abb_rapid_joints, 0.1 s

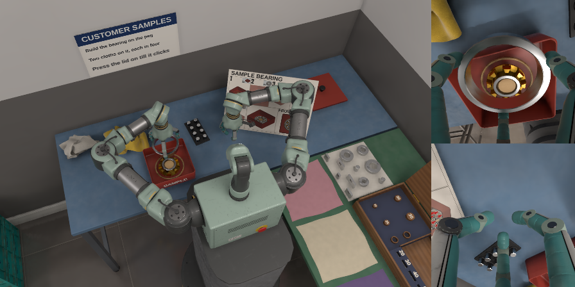R joints 102 37 -104 115 -113 96 117, 443 -154 105, 0 0 -100, -36 93 0, 29, tips 0 -23 147, 19 11 147, -20 12 146. L joints 95 35 -94 103 -121 107 -41, 496 156 108, 0 0 -100, 26 -97 0, 116, tips 0 68 148, 57 -32 148, -57 -32 148. Torso joints 306. Base. Camera -448 269 1560, 50 -19 -84, -35 -94 1
T_ROB_R: MoveAbsJ [102.4,36.9,-104.2,115.3,-113.1,95.7,116.9], vmax, fine, tool0;
T_ROB_R: g_MoveTo 29.4;
T_ROB_R: Set_thumb [0.0,-22.8,146.6];
T_ROB_R: Set_index [19.2,11.5,146.7];
T_ROB_R: Set_middle [-19.8,11.6,146.4];
T_ROB_L: MoveAbsJ [94.8,35.0,-93.7,102.9,-120.8,106.6,-41.1], vmax, fine, tool0;
T_ROB_L: g_MoveTo 116.3;
T_ROB_L: Set_thumb [0.0,67.6,147.9];
T_ROB_L: Set_index [56.5,-32.4,148.4];
T_ROB_L: Set_middle [-57.3,-32.4,148.4];
Set_torso [305.9];
Set_base [0.0,0.0,0.0];

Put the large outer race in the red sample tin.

T_ROB_R: g_MoveTo 29.6;
T_ROB_R: Set_thumb [0.0,-22.5,146.7];
T_ROB_R: Set_index [19.5,11.8,146.9];
T_ROB_R: Set_middle [-19.4,11.5,146.0];
T_ROB_L: MoveAbsJ [94.5,38.5,-92.8,112.7,-121.2,107.4,-35.1], vmax, fine, tool0;
T_ROB_L: g_MoveTo 101.4;
T_ROB_L: Set_thumb [0.0,37.4,147.8];
T_ROB_L: Set_index [18.0,-9.9,144.4];
T_ROB_L: Set_middle [-18.1,-8.8,144.4];
